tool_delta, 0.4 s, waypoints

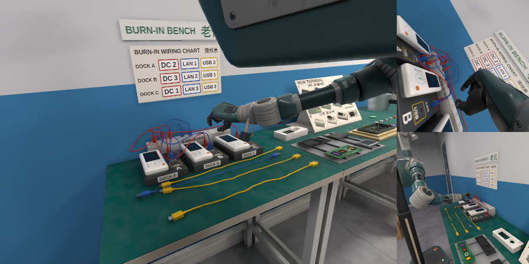R 50 204 687, -28 66 70, -80 -56 22, 12, tips 15 28 124, 15 66 125, 6 44 74, -10 40 67, -21 39 60. Base. Camera 345, -2 31 95, 100 7 0

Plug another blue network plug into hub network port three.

R479464486474539476499t500500500i500500500m500500501r500500500l500500500 B500500500
